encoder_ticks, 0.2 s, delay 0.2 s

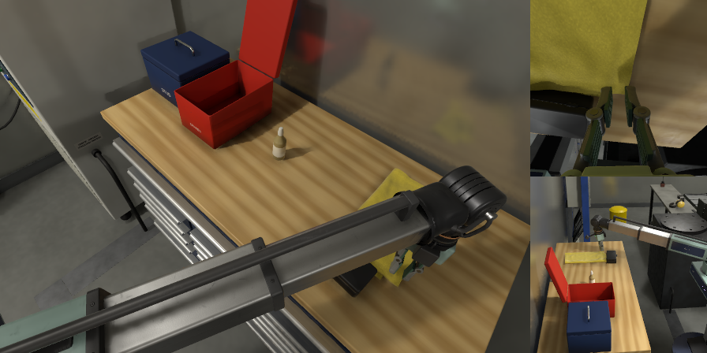R joints 26 96 188 201 -5 -104 -39, 772 -379 40, -15 -1 -99, 21 -98 -2, 15. Torso joints 678. Base. Camera 393 -322 624, 48 42 -77, 69 -73 3
2349,3144,188,201,1997,869,1601,15,678,0,0,2048

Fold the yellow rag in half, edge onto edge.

2352,3151,181,193,2006,908,1188,23,678,0,0,2048
